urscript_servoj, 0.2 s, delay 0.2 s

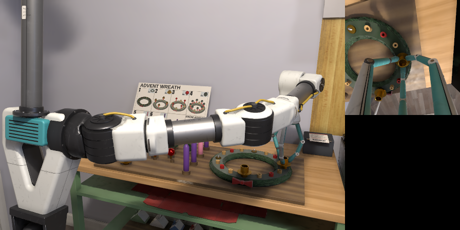R joints 107 67 -85 49 -96 102 -65, 590 -626 920, 0 0 -100, -68 -73 0, 23, tips 0 -18 199, 17 7 199, -15 10 199. Torso joints 232. Base. Camera -540 -656 1371, 89 38 -25, 39 -92 -1
servoj([1.8742, 1.1628, -1.4861, 0.8534, -1.6789, 1.7746, -1.1396])
rq_move(221)
set_thumb([0.000, -0.018, 0.199])
set_index([0.017, 0.007, 0.199])
set_middle([-0.015, 0.010, 0.199])
set_torso([0.232])
set_base([0.000, 0.000, 0.0000])

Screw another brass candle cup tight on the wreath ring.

servoj([1.8529, 1.1616, -1.4432, 0.8481, -1.6963, 1.7864, -0.0443])
rq_move(243)
set_thumb([0.000, -0.005, 0.194])
set_index([-0.003, -0.002, 0.192])
set_middle([0.002, -0.002, 0.192])
